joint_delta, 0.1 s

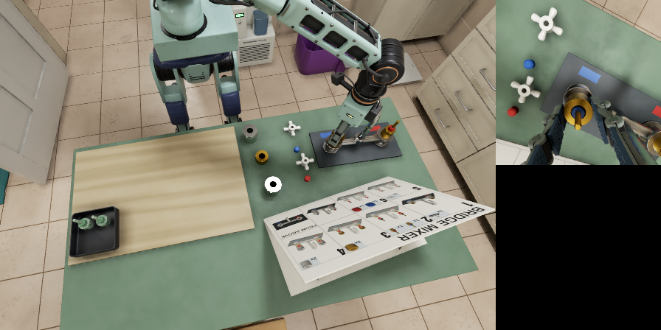R joints -15 57 47 76 -43 64 -154, 480 396 974, 0 0 -100, -65 76 0, 39. Torso joints 431. Base. Camera 804 48 1639, -39 8 -92, 20 98 1

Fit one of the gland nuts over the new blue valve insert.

R499503498499499500501490 B500500500
